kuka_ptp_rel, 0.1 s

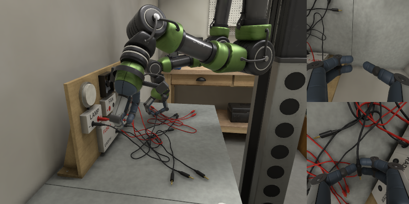R joints -30 0 84 1 -107 2, 398 -37 863, 25 13 -96, 84 46 28, 6, tips 0 -10 128, 12 11 131, -12 14 130. L joints 34 -11 122 -27 -79 -121, 381 459 1044, 22 0 -97, 0 100 0, 20, tips 0 19 129, 12 -18 130, -12 -18 130. Torso joints 809. Base. Camera 225 874 1252, 18 -93 -33, -98 -18 -2

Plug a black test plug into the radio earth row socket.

R: PTP_REL {A1 0.38, A2 0.07, A3 -0.25, A4 -2.48, A5 3.05, A6 -6.99}
R: GRIP(0.0)
